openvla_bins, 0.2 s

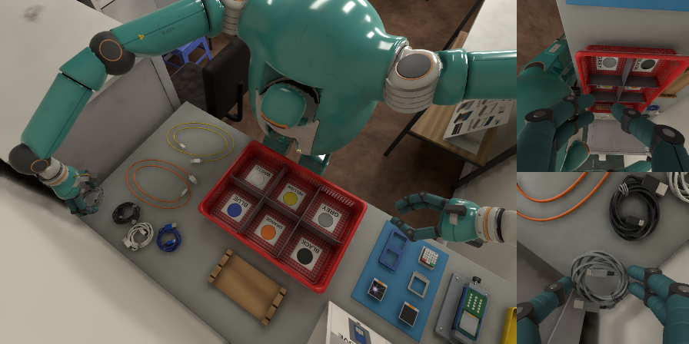R -506 78 798, 1 46 89, 19 87 -45, 65, tips 0 -44 146, 12 37 147, -12 39 147. L 322 96 597, -53 3 85, -56 74 -37, 19, tips 0 19 145, 12 -18 146, -12 -18 146. Base. Camera 1620, -1 -45 -89

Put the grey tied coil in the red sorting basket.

135 115 101 128 128 128 102 128 128 128 128 128 128 128 128 128 128 128 128 128 128 128 39 128 128 128 128 128 128 128 128 128 128 128 128
